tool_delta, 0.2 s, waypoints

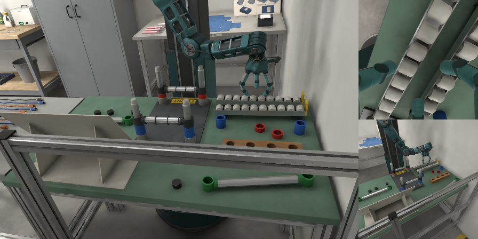R 265 567 1050, 0 100 0, -28 0 -96, 70, tips 0 -43 153, 38 22 153, -37 21 152. Base. Camera 664, -6 54 84, 99 11 0

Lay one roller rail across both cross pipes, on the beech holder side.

R502498504500500499501t500500500i500500500m500500500 B500500500
